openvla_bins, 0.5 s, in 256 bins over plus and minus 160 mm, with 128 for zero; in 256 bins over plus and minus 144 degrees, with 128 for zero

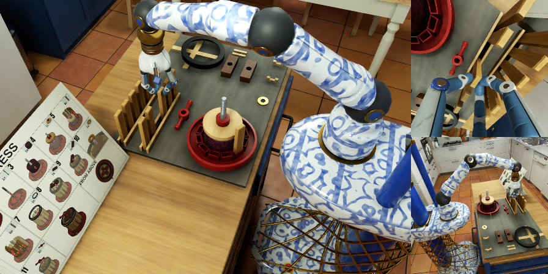R -141 -144 1123, -1 62 79, -94 -27 21, 10, tips 0 -22 147, 7 5 147, -7 4 147. Base. Camera 938, 0 -62 -79

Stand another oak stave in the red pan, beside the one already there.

128 122 120 128 128 128 35 128 147 116 106 115 107 150 115 106 128 128 128
